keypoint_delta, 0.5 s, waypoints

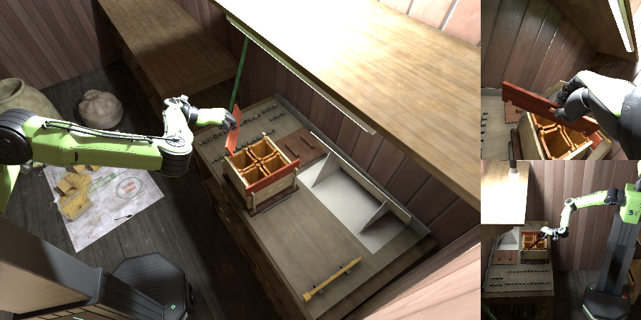R -95 759 732, 51 85 10, 85 -50 -14, 5, tips 15 37 124, 23 56 125, 6 57 125, -10 38 58. Base. Camera 1054, -6 80 60, 100 8 0

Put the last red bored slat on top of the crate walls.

R500532499504498501495503502t501509497i499496498m500496499r500500500 B500500500
